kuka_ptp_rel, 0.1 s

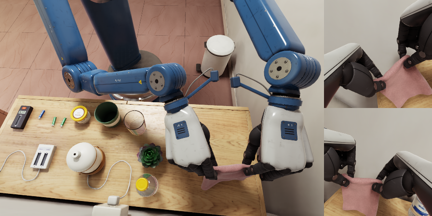R joints 36 19 -24 95 -9 -73 73, 947 -258 168, 55 15 -82, 67 -67 33, 0, tips 25 66 175, 22 91 178, 10 64 89, -14 61 80, -31 59 72. L joints 78 -3 -73 32 92 -35 -24, 1023 -188 168, 18 -28 -94, -66 68 -33, 0, tips 21 -47 178, 24 -71 178, 9 -64 89, -14 -61 80, -31 -59 72. Torso joints 375. Camera 916 -390 671, -36 25 -90, 65 76 -4

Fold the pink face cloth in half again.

R: PTP_REL {A1 -0.75, A2 -0.32, A3 -0.26, A4 0.48, A5 -0.77, A6 -0.03, A7 0.44}
L: PTP_REL {A1 -0.64, A2 1.59, A3 -0.78, A4 2.86, A5 -1.04, A6 0.59, A7 1.97}
